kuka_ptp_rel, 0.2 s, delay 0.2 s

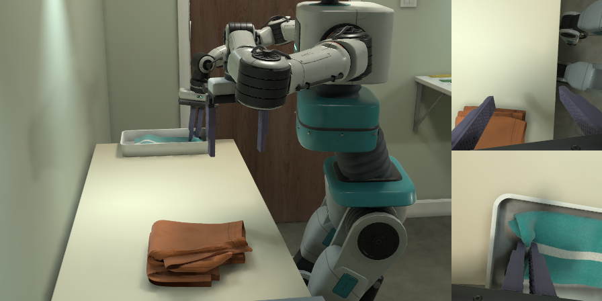R joints 76 71 -95 100 -101 65 -70, 457 -392 791, 14 3 -99, 97 19 14, 8. L joints 86 58 -78 142 -85 92 15, 286 181 942, 3 -8 -100, -93 -36 0, 109. Torso joints 344. Base. Camera 230 1459 1344, 6 -95 -30, -100 -6 0

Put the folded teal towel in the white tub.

R: PTP_REL {A1 0.14, A2 0.24, A3 0.12, A4 0.16, A5 0.12, A6 0.23, A7 -0.14}
R: GRIP(28.0)
